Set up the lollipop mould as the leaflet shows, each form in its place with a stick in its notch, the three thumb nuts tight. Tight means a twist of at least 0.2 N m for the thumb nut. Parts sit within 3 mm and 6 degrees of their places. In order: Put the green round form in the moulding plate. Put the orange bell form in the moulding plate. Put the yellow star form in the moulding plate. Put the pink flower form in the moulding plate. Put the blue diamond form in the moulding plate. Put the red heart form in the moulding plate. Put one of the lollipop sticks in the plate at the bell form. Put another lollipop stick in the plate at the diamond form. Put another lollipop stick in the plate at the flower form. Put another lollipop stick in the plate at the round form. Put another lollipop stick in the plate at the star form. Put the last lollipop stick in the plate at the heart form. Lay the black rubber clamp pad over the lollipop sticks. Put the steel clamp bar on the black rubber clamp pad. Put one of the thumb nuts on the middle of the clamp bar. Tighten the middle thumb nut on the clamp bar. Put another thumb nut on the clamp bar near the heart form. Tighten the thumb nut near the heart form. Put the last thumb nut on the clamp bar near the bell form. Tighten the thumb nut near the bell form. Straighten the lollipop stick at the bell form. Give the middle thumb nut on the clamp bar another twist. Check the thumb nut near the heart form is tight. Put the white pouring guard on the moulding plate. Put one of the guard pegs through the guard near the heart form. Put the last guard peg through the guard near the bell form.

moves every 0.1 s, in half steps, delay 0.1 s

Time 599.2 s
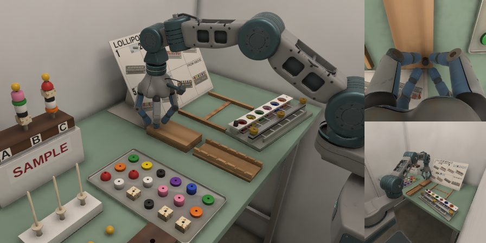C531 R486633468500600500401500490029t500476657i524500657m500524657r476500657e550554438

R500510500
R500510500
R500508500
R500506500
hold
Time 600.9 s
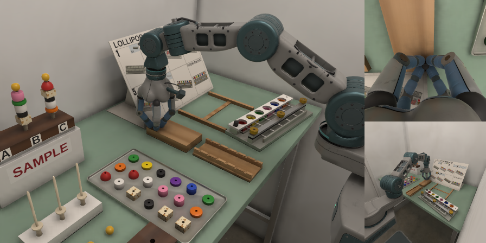C531 R486635468500600500400500490014t500485658i516500658m500517658r484500658e549555438

R500502500i486500493
hold
hold
R500496500
R500490500
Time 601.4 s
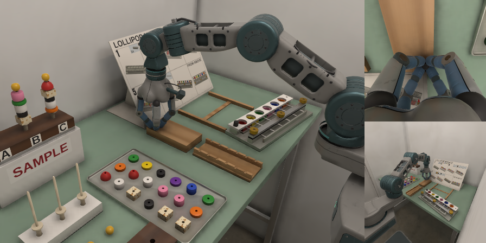C531 R486635468500600500401500490011t500487657i514500657m500516657r485500657e549555438

R500482500
R500478500
R500474500
R499470501i486500492m500487493r512500493
R500466500
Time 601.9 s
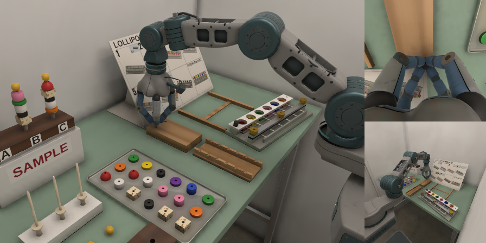C531 R486630468500600500400500490011t500487657i514500657m500516657r485500657e550554438

R503464500i486500493
R510464505
R517468509
R533478516t500509495i485500492m500486493r513500493
R546488521
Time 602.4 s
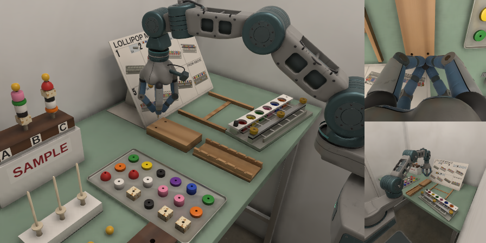C531 R489621470500600500401500490010t500487657i514500657m500516657r485500656e554548438

R555492525500502500500r514500493
R561494528t500509495i484500491m500485492
R565494530500502500500r514500492e556468522
R571494533
R578496538499502499500t500510495i483500491m500484492r515500492
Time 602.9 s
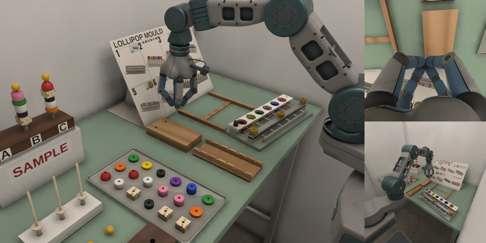C531 R506619478500600501400500492010t500487657i514500657m500516657r485500656e567539443

R578496538499502499500i482500490m501483491r516500492
R583494538
R590494542500504500500r516500491
R593494543
R590494542499502499500
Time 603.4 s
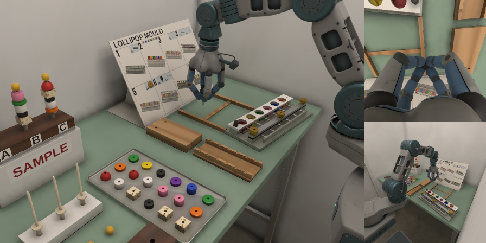C531 R529618489500600501400500494010t500487657i514500657m500516657r485500657e584531447

R590496542499502499500
R591498544499504499500
R593498545
R590500545500502500500
R589502544500502500500
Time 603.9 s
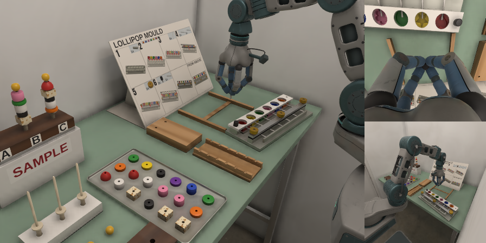C531 R553618501500600500400500496010t500487657i514500657m500516657r485500657e599528450

R587502542
R583502541500504497500
R578502538
R575504535500502500500
R573504533500502500500
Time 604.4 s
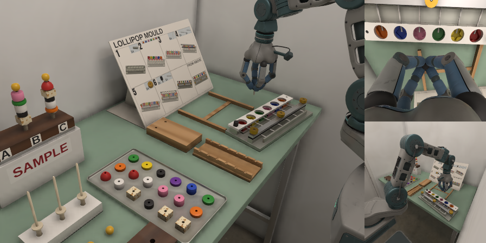C531 R573618511500600500400500498010t500487657i514500657m500516657r485500657e608527453

R569504532
R561504528500502500500
R558504528
R557504527501502499500
R551502524501502499500
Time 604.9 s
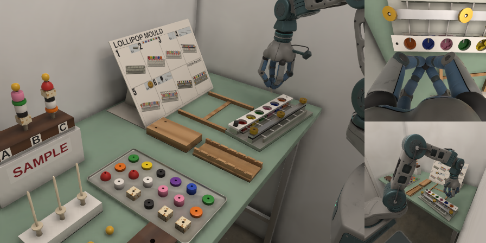C531 R591619519500600500400500500010t500487657i514500657m500516657r485500657e616527457

R547502522
R543502520500502500500
R539502519
R532504514
R528510513
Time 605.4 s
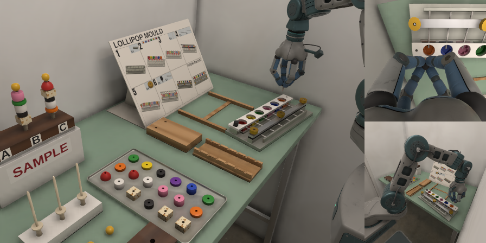C531 R603620525500600500400500501010t500487657i514500657m500516657r485500657e623528461

R522514510
R515516508
R510516505
R507516505
R506514503
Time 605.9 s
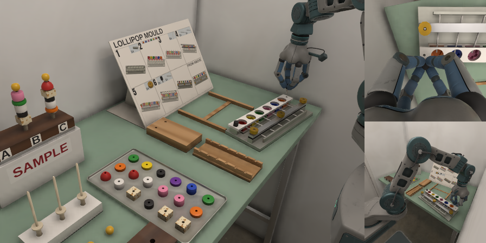C531 R607624527500600500400500501010t500487657i514500657m500516657r485500657e624530463

R504510502
hold
hold
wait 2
R500504497
R500506497
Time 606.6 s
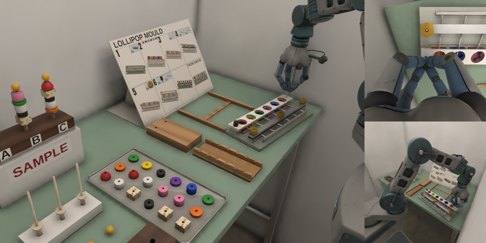C531 R608626527500600500400500501010t500487657i514500657m500516657r485500657e624530464

R500508497
R501508499
R501508499
R500508500
R500508500
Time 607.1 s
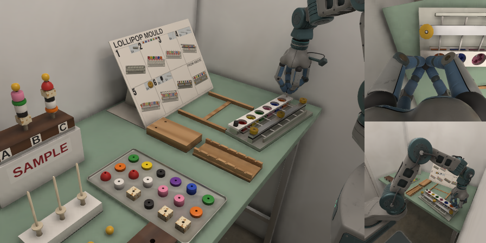C531 R608628526500600500400500501010t500487657i514500657m500516657r485500657e624530464

R500506500
R500506500
R500506500
hold
hold
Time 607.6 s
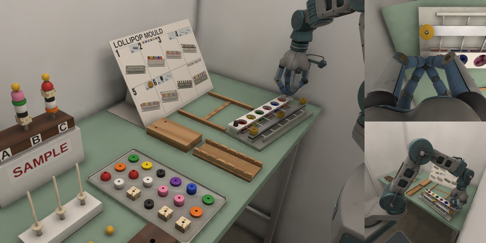C531 R608630527500600500400500501010t500487657i514500657m500516657r485500657e624531465

Rm501483491r516501491
Rm501483491r516501491
Rm501483491r516501491
R500502500m501483491r516501491
R499506499m501483491r516501491
R499508499m501483491r516501491
R500506500m501483491r516501491
R500506500m501483491r516501491
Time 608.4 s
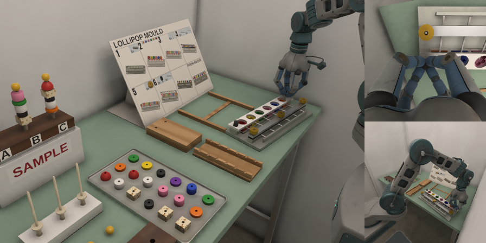C531 R608631526500600500400500501010t500487657i514500657m500515657r485500657e624531465

R500506500m501483491r516501491
R500506500i482501489m501483491r516501491
R500506500i482501489m501483491r516501491
R500506500t500509496m501483491r516501491
R500506500m501483491r516501491
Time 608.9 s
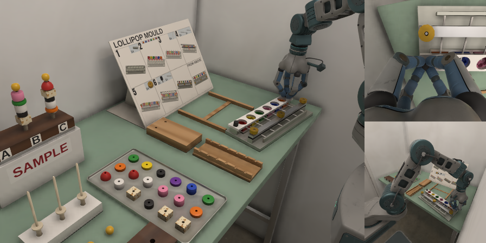C531 R608633526500600500400500501010t500487657i514500657m500515657r485500657e624532466

Ri482501490m501483491r516501491
Ri482501490m501483491r516501491
Ri482501490m501483491r516501491
Ri482501490m501483491r516501491
Rt500507496i486501492m501487493r512501493
R500504500t500502499i495500498m500496498r504500498
R500502500t500499500i501500500m500501500r499500500
Rt500497500i503500500m500503500r497500500
R500500500t500495500i505500500m500505500r495500500
Rt500488500i512500500m500512500r489500500
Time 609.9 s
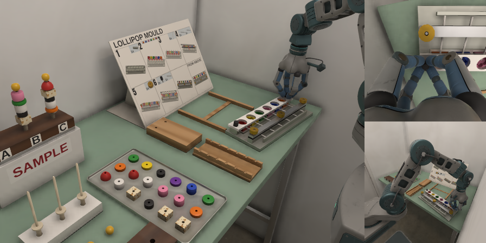C531 R608633526500600500400500501016t500484657i516500657m500518657r482500657e624532466

Rt500489500i513500500m500512500
R500498500t500493501i509500501m500507501r494500501
R500496500i503500501
Rm500498500
Ri499500500m500498500r501500500
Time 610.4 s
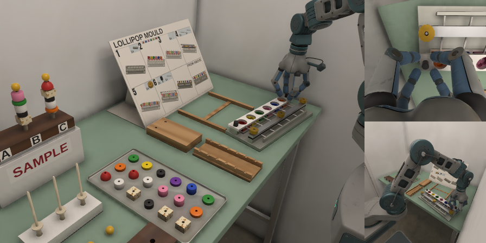C531 R608632526500600500400500501035t500473658i527500658m500528657r473500658e624531466

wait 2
R500494500
R500486500
R500476500
R500470497
R500462497
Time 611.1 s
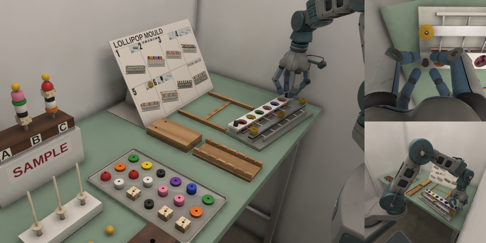C531 R608628527500600500400500501034t500473658i527500658m500527657r474500658e624530464

R496456496
R485456484
R478462476
R484478482
R493492493
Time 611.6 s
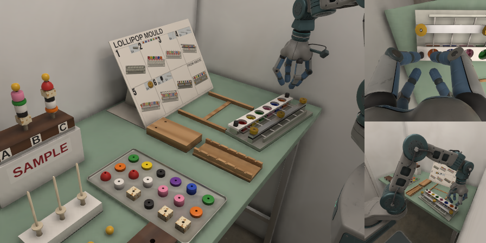C531 R605618523500600501400500501034t500473658i527500658m500527657r474500658e624526458

R500500500
hold
R497498497t500495500i505500500m500505500r494500500
R478486476t500483500i517500500m500517500r482500500
R458474454t500477500i528500500m500529500r471500500
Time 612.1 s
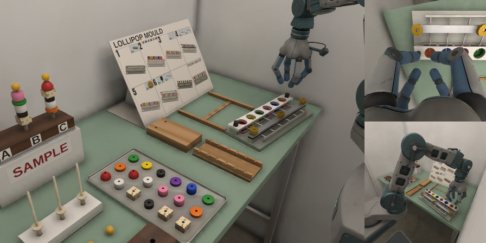C531 R603617521500600500400500501045t500467658i532500658m500532658r468500658e623526456

R447466442t500471501i536500500m500536500r464500500
R447466442t500462499i539500499m500539499r461500499
R450468445t500458499i540500499m500540499r460500499
R453470448t500468498i530500499m500530499r470500499
R457476453
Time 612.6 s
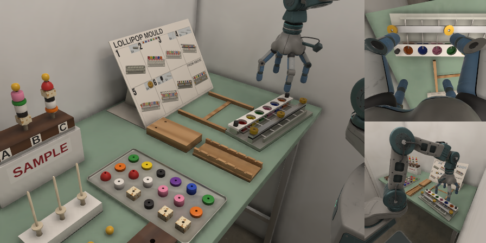C531 R589608506500600501400500501157t500411658i587500658m500587658r413500658e620521444

R462480459
R468482465t500499500
R472482469
R477486475499500501500
R481490479
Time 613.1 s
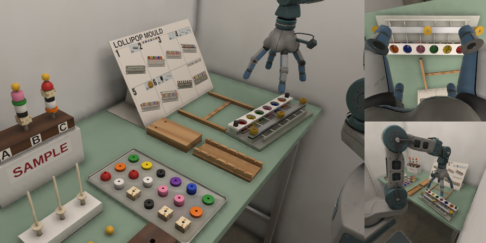C531 R581603496500600501400500501161t500406657i593500657m500594657r406500657e619520437

R487492485
R492494491
R496496496
hold
hold
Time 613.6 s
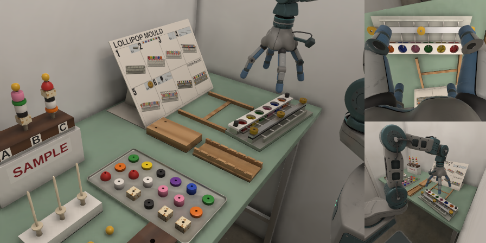C531 R579602494500600500400500501161t500406657i593500657m500594657r406500657e618519436

hold
hold
hold
hold
hold
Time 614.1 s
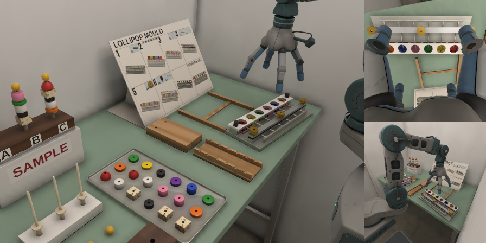C531 R579602494500600500400500501161t500406657i593500657m500594657r406500657e618520436

hold
hold
hold
hold
hold
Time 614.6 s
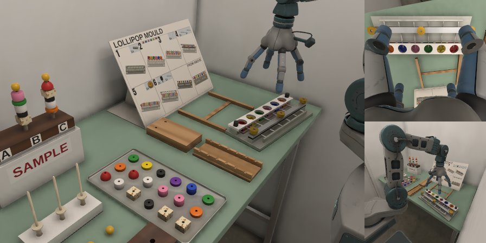C531 R579602494500600500400500501161t500406657i593500657m500594657r406500657e618520436

done
